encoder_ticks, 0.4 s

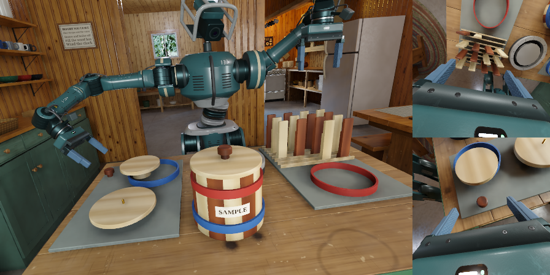R joints 100 86 -117 77 -40 80 77, 392 -466 89, 11 69 -71, 99 -15 1, 110. L joints -29 133 45 92 127 -95 30, 436 313 336, 0 0 -100, 0 -100 0, 110. Torso joints 405. Base. Camera 1154 -128 372, -95 7 -32, 10 99 -8
3187,3032,722,2921,1592,2955,2921,110,1717,3557,2555,3090,3489,967,2387,110,405,0,0,2048

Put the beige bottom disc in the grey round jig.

3183,3036,721,2923,1596,2945,2932,110,1717,3557,2555,3090,3489,967,2387,110,405,0,0,2048
